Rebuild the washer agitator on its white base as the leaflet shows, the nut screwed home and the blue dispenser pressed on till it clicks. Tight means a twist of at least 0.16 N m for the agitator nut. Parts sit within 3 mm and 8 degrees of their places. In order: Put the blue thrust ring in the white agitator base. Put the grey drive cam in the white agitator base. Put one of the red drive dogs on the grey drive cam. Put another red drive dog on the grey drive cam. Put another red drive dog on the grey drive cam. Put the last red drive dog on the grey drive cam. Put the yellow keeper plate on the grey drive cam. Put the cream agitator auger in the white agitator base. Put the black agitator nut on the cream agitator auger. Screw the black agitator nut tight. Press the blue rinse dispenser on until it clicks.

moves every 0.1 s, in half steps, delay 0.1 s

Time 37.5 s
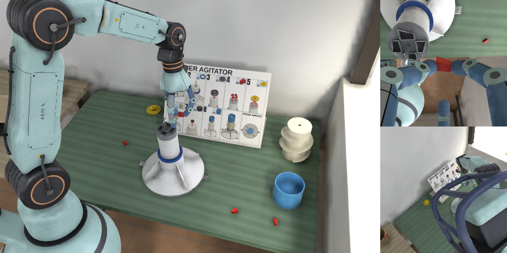C544 R481668444504597478570481431047t500482647i515510646m448530647e423569402

R447528520494498501500
R469550506
R489556502
R497550499500500500500
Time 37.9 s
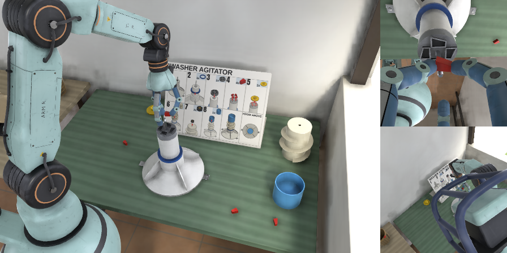C544 R473677447504597475570479432047t500482647i515510646m448530647e423571406

R499540498
R500520500
R500506500
hold
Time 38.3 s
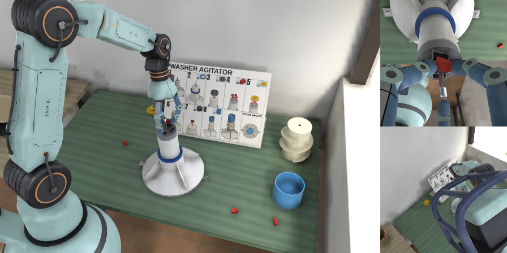C544 R473682446504597475570479432047t500482647i515510646m448530647e424572408

R500500500
hold
R500502500498496504500
R500504500497492506500
R500506500498494504500
R500504500498496504500
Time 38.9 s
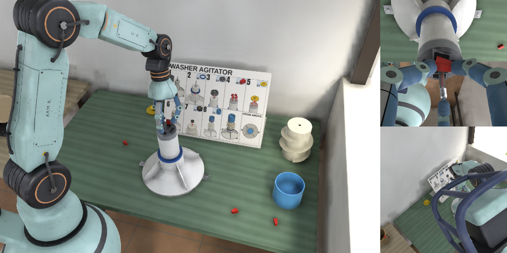C544 R473683446502596473573480435047t500482647i515510646m448530647e425573409

R500504500
R500504500
R498504501
R498502504
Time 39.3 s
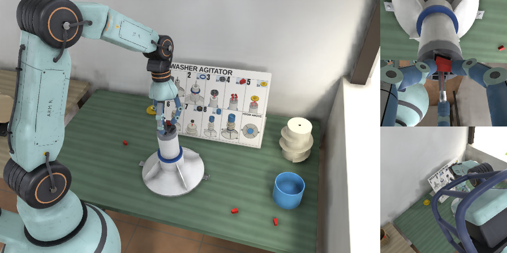C544 R473684446501596472574481436047t500482647i515510646m448530647e426573410

hold
R499500503
R499500503
R499500503502500499500
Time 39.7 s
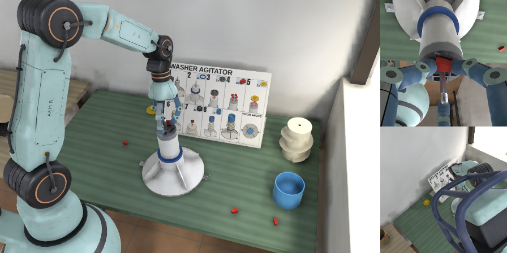C544 R472684447501596472574480436047t500482647i515510646m448530647e426573410

R498502501507500500500
R499502498511500503500
R501502495515500503500t500500499i501498500
R500502493520500502500i501496500
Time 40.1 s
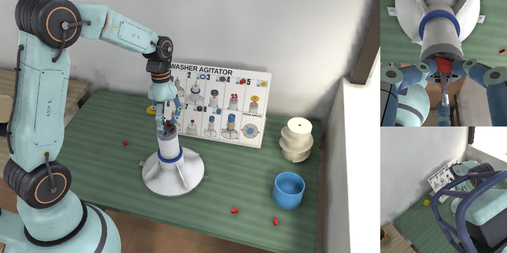C544 R472684447501598478574485435047t500483647i514510646m448530647e425572407

R500502493520500502500i502495501
R501502495518500503500t500502499i500493500
R501502497515500503500t500504499i499492499
R501502497513500502500t500505499i496491497
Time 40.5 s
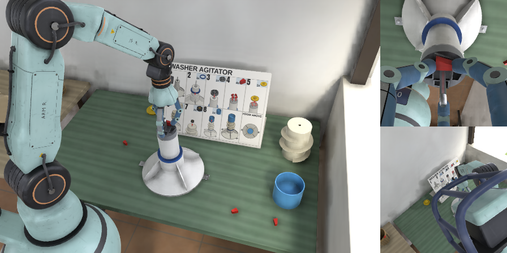C544 R472685446499600492574496433049t500481647i517509648m448530647e424569402

R501502497510500501500
R501504497508500502500
R501504497508500502500t500502499i496500497
R501502497507498500500t500503499i495501497
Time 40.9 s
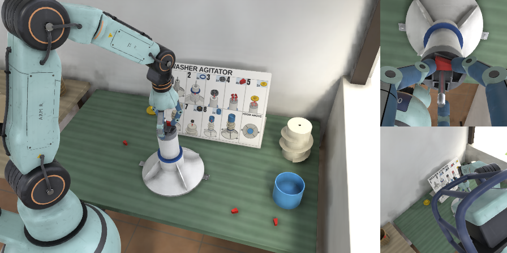C544 R473686446498600500574502433049t500482647i517508648m448530647e423569400

Rt500504498i494501496
R500500500t500505498i493498496
Rt500505498i494495497
Ri494491498
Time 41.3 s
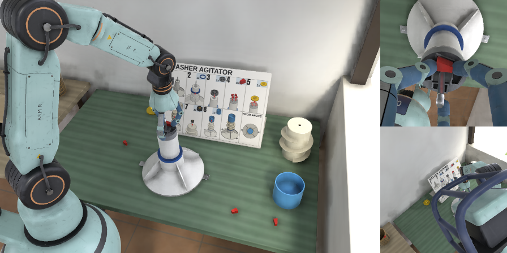C544 R473686446498600502575503434048t500483646i514512646m448530647e423568400

Rt500499500i501497501
Rt500499500i500499500
Rt500499500i501501499m499501500
Rt500498500i502503499m497502500
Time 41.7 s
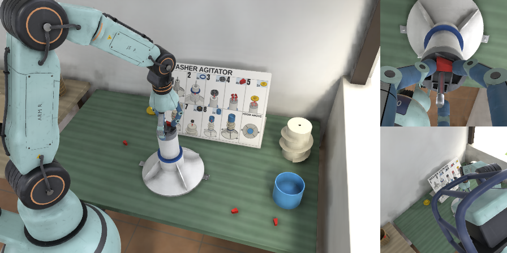C544 R473686446498600502575503434049t500481647i515512647m448530647e423568400

Rt500496500i504503499m495503500
Rt500475500i523512500m486508500
Rt500468500i529514501m483509500
Rt500473500i526512501m487507500
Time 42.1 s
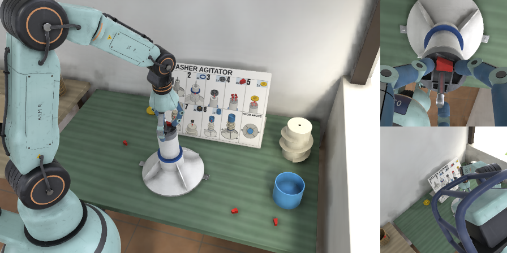C544 R473686446498600502575503434074t500468647i526518647m439535647e423568400

Rt500485499m497502499
Rm505498500
Rm507496500
Rm508495500
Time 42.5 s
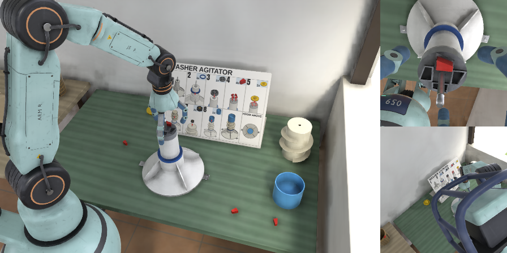C544 R473686446498600502575503434107t500446647i546527647m434539647e423568400

Ri501500499m508495499
Rm508495499
Rm508496500
Rm508496500
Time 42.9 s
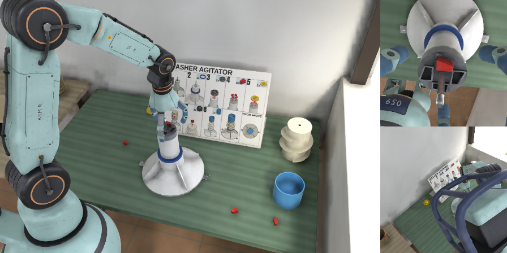C544 R473686446498600502575503434099t500446646i547527646m444532646e423568400

Rm508495500
Rm506496500
hold
hold
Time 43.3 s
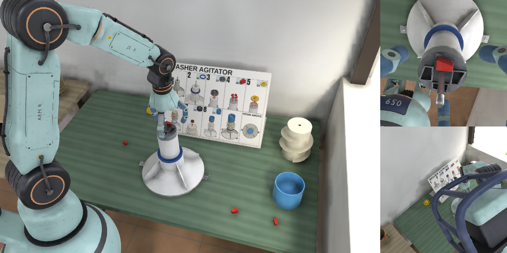C544 R473686446498600502575503434093t500446646i547528646m452527646e423568400

R500498500
R498484501
R498468501
R498448501499502498500
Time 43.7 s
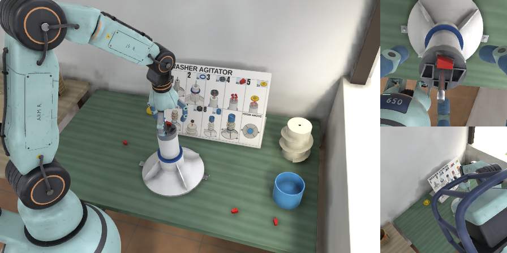C544 R472682446498600502575503434093t500446646i547528646m453527646e421567398

R497434499496502498500
R500442500496500498500
R500462500
R501482502499500498500
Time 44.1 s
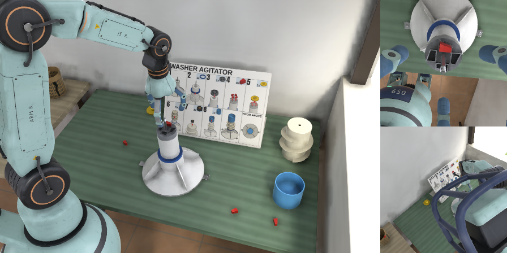C544 R472670446500600501575501433093t500446646i547528646m453527646e416565394

hold
hold
hold
R520508495500502500500t500510500i489493500m511494500
R543518491500504500500
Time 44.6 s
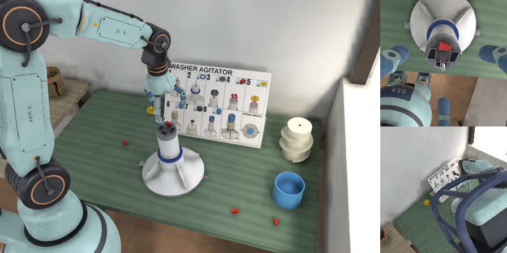C544 R473670446500600500574500433092t500446646i547527646m453527646e417565395

R566532487500506500500t500510500i489494500m510494500
R578544480500510500500t500511500i490494500m510494500
R576556472500512500500t500511500i490494500m510494500
R567564468500512500500t500512500i490494500m510494500
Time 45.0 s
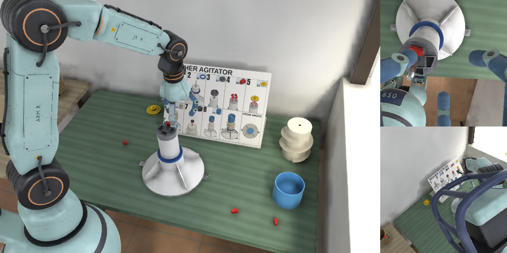C544 R488678442499600500570501429063t500460647i534520646m466520647e429570400

R554572462499514498500t500512500i490494500m511494500
R543578454499514498500t500503499i497498499m504498499
R539578452499514498500t500510497i487493495m513492495
R540578449501514497500t500502499i497498499m503498499
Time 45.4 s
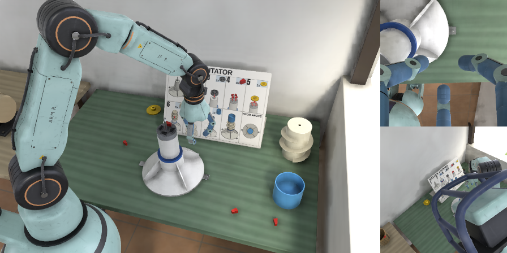C544 R499694433499600500563500422040t500471646i524514646m476514646e441577403

R543574447501512497500t500511497i488493496m512493495
R545570446500510500500t500500502i503502503m497502503
R549568446500510500500t500503500i496498499m505497499
R552566447499510498500t500495502i505503503m495503503
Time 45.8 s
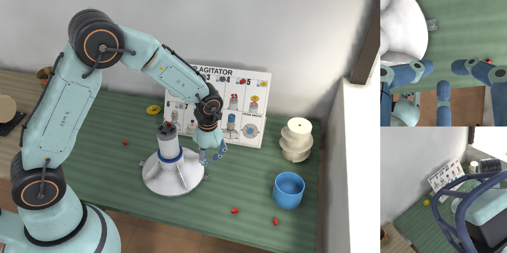C544 R509710421499600500555501417025t500478645i517510644m483510644e455585402

R553566444499510498500t500498501i504502502m496503502
R553564444499508498500m495503502
R549560446501508497500
R544552452501508497500
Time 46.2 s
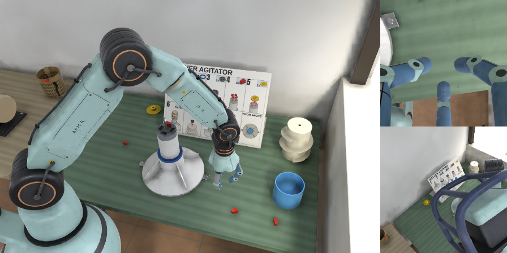C544 R520725409499600500549500413033t500475646i521512647m479512646e468596398

R532538463499506498500
R521524476
R510512490
hold
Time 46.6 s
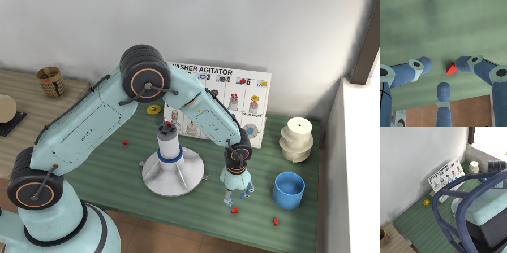C544 R526732401500600500546500411033t500475646i522512647m479512647e473601395

R500500500
R500500500
R499502498
R492514491500502500500
R488526484
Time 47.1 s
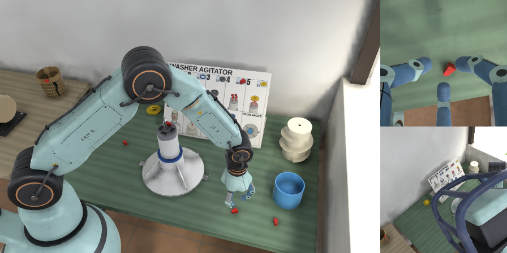C544 R526733401500600500546500411033t500475646i522512647m479512647e473602395

R488532484
R491530489
R496526493
R498522497
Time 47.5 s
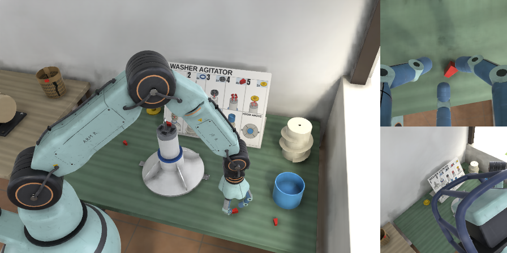C544 R524739398500600500545500411033t500475646i522512647m479512647e476605395

R500512500
hold
hold
hold
Rt500485501i493496500m506496500
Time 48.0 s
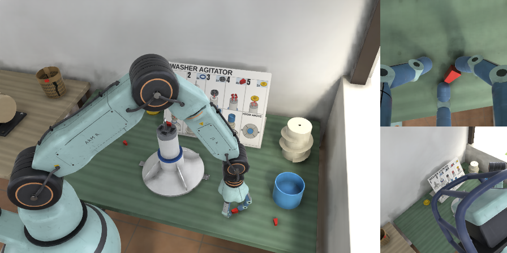C544 R524742398500600500545500411033t500475646i522512647m479512647e477606395

Rt500480503
Rt500480502
Rt500481500
Rt500484498i497499499m504499499
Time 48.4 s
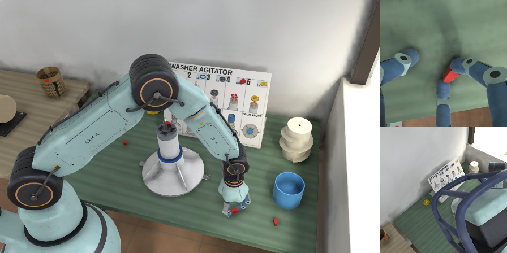C544 R524742398500600500545500411041t500453649i517509647m483509647e477606395

Rt500487498i495499498m506499499
Ri494498497m508498498
Ri493498497m509499498
Ri492498497m510499497
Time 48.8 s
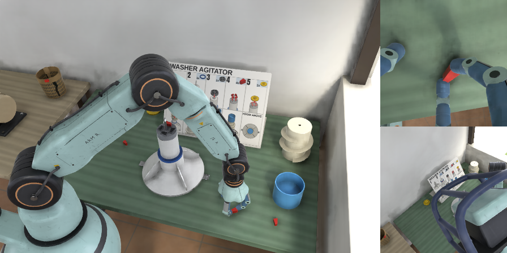C544 R524742398500600500545500411048t500440647i516508647m484508647e477606395

Ri491499497m510499496
hold
hold
R496478500
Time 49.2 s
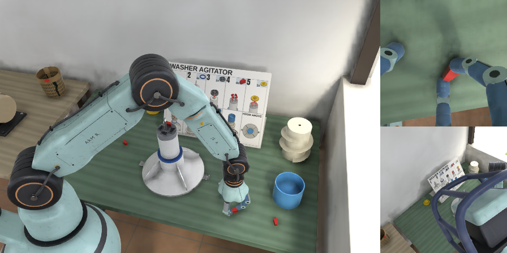C544 R524742398500600500545500411047t500440647i517508647m485508647e477606395

R489452504501496502500
R471432514502488503500
R455418522503480505500
R447414524502478508500
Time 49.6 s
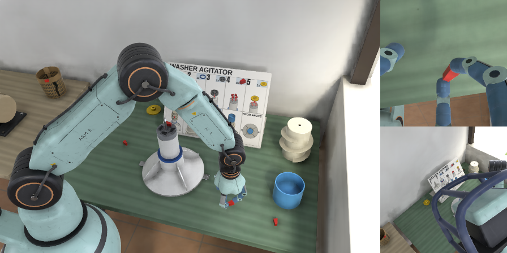C544 R518728400498600501553502415047t500440647i517508647m485508647e468595395

R445416525503478510500
R446416527503478510500
R447414528502476508500
R448416530502476508500
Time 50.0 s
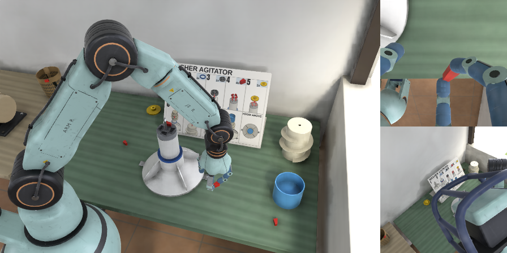C544 R506709406493600503566507425047t500440647i517508647m485508647e454581395

R449416532503478510500
R451416535503476510500
R453416539502476511500
R455414542501476509500
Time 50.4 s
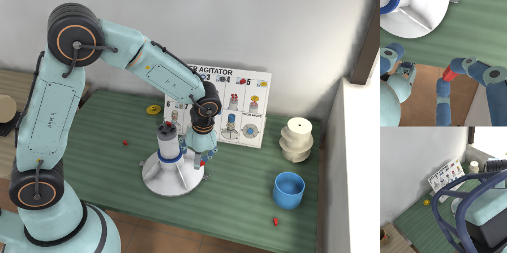C544 R495691414487599503578512438047t500440647i517508647m485508647e439573394

R457418546501478509500
R455422554502478511500
R453430562502476511500
R449450571501474509500
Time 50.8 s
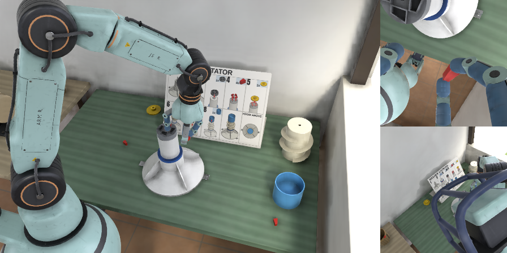C544 R485674426481598501586517453047t500440647i517508647m485508647e429568394

R446470578499472510500
R455498570499476510500
R469522555501484509500
R486542531
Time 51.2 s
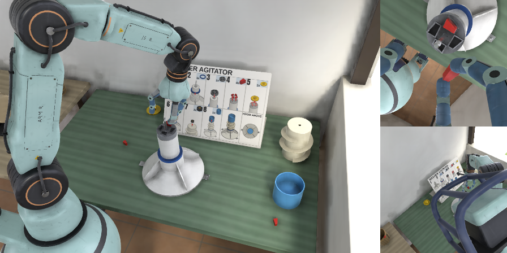C544 R475672440475597496592522468047t500440647i517508647m485508647e428570400

R497550511
R498548501
R500538500
R500520500
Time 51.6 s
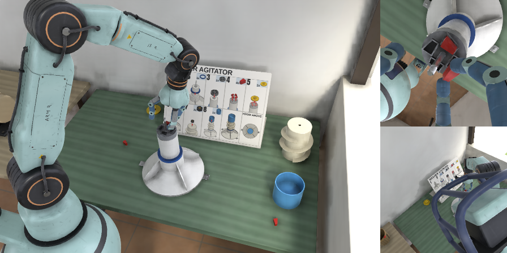C544 R475682442474596496592523469047t500440647i517508647m485508647e432573403

hold
hold
R499502498502498499500
R499506498503498498500
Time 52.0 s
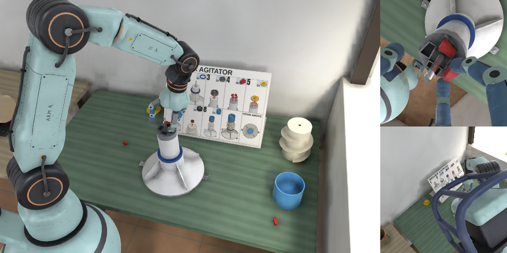C544 R475683442475597497592523469047t500440647i517508647m485508647e432573403

R500506500
R500506500
R501504502
R503502501
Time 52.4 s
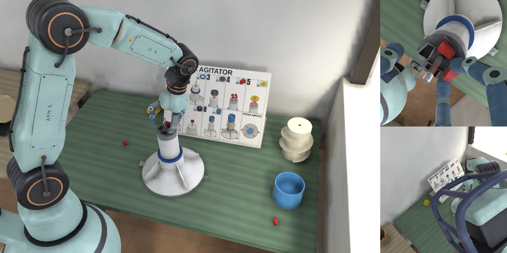C544 R475684442475597497592523470047t500440647i517508647m485508647e432573403

hold
R503502501
R503500501
R503500501501500497500
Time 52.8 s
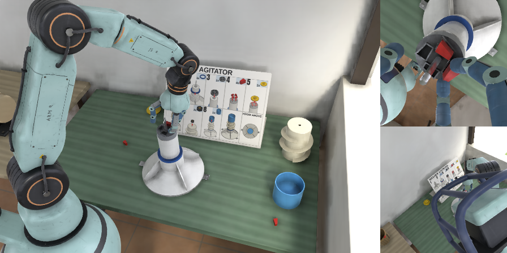C544 R475684442475597497592523470047t500440647i517508647m485508647e433573403

R500500500500500493500
R497502499501500490500
R496502500503500485500
R495502499504500479500
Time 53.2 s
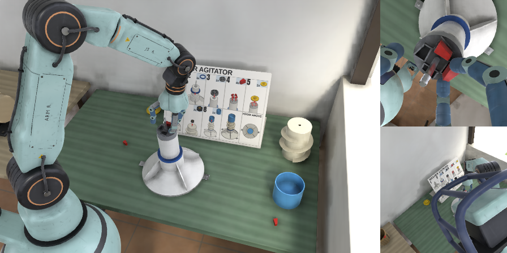C544 R475685442483598498594516470047t500440647i517508647m485508647e429571402

R495502499503500477500
R496502500502500480500
R497502499501500486500
R497502499501500490500
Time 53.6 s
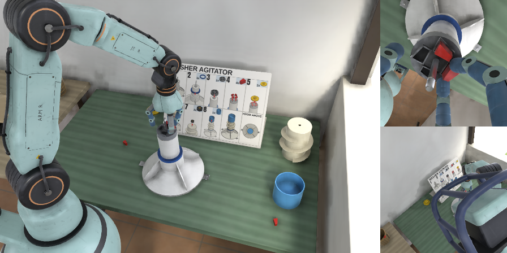C544 R475685442497600500595503470047t500440647i517508647m485508647e424568399

R497502499502500492500
R497502499501500490500i498501500m500501500
R497504499501500490500i496502499m499502500
R497504499500500493500i494503498m499503499
